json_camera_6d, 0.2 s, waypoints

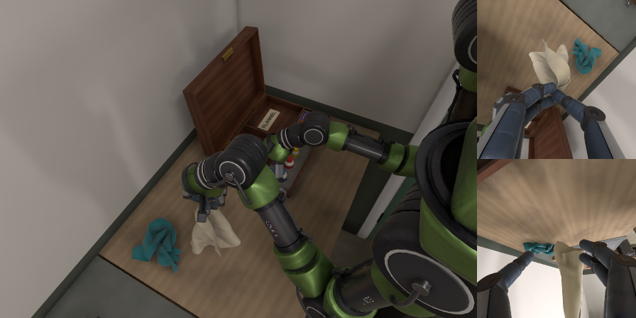R 53 65 991, -47 83 31, 68 56 -47, 69, tips 0 -44 145, 12 43 147, -12 42 147. L -79 98 774, -7 45 89, -99 -10 -3, 0, tips 0 2 144, 12 -9 146, -12 -10 145. Base. Camera 983, -3 -61 -79
{"right": {"position": [0.053, 0.065, 0.991], "rotation": [0.564, 0.008, 0.826, 0.682, 0.560, -0.471], "gripper": 0.069, "thumb": [0.000, -0.044, 0.145], "index": [0.012, 0.043, 0.147], "middle": [-0.012, 0.042, 0.147]}, "left": {"position": [-0.079, 0.098, 0.774], "rotation": [-0.076, 0.887, -0.456, -0.995, -0.098, -0.026], "gripper": 0.000, "thumb": [0.000, 0.002, 0.144], "index": [0.012, -0.009, 0.146], "middle": [-0.012, -0.010, 0.145]}, "base": [0.000, 0.000, 0.000]}

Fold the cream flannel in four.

{"right": {"position": [0.058, 0.072, 1.002], "rotation": [0.520, 0.044, 0.853, 0.701, 0.548, -0.456], "gripper": 0.070, "thumb": [0.000, -0.044, 0.145], "index": [0.012, 0.043, 0.146], "middle": [-0.012, 0.043, 0.146]}, "left": {"position": [-0.079, 0.094, 0.772], "rotation": [-0.083, 0.878, -0.471, -0.994, -0.104, -0.018], "gripper": 0.000, "thumb": [0.000, -0.002, 0.142], "index": [0.012, -0.003, 0.144], "middle": [-0.012, -0.008, 0.145]}, "base": [0.000, 0.000, 0.000]}
